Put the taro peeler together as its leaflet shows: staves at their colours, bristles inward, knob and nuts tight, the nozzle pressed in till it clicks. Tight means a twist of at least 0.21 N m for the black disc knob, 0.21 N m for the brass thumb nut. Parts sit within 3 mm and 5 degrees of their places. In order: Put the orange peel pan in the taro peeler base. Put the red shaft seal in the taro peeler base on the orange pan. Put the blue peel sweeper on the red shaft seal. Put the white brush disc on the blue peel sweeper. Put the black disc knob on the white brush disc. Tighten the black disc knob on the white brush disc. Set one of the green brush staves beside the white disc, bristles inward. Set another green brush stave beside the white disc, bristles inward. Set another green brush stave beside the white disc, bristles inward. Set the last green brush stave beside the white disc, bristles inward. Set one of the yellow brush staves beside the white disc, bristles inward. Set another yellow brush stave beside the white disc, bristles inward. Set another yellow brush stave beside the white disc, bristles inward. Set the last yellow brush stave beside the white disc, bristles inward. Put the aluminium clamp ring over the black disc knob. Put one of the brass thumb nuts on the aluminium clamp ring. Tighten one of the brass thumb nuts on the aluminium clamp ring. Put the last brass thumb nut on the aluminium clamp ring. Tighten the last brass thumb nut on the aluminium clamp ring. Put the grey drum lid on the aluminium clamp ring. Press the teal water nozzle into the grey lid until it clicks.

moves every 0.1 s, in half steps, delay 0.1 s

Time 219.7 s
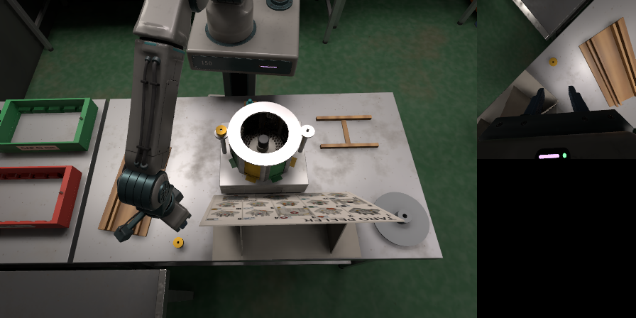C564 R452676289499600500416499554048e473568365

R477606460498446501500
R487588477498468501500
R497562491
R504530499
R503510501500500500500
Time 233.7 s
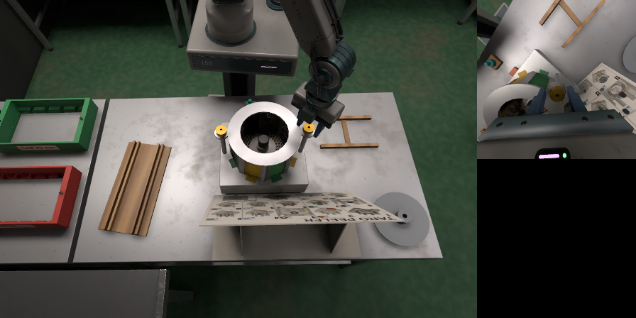C564 R540664352501600501581500441043e494541390

R500502500500374500500
R500500500500376500500
R500500500500376500500e464520477
R501500502500384500500
R501500502500424500500
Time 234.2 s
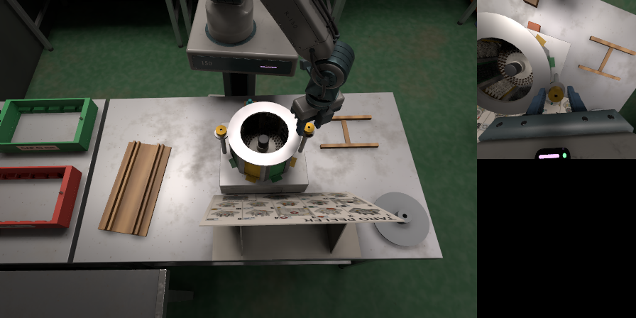C564 R538664351499600501588500547043e484546384

R500498500500478500474
R500500500500546500500
R503500501502596499500
R503500501502622499500
R503500501499626498500
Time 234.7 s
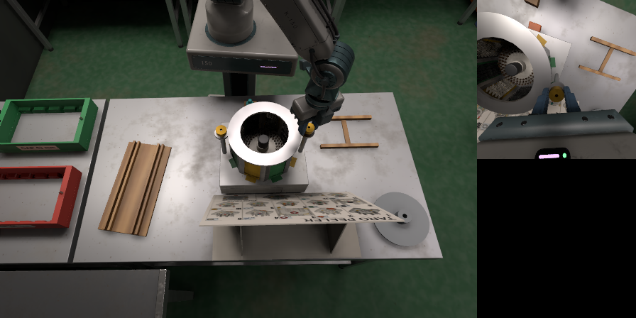C564 R538664351499600502596500527029e484546384

R503500501499628498500
R503500501500626500500
R501500502500626500500
R501500502500626500500
R499500503500626500500
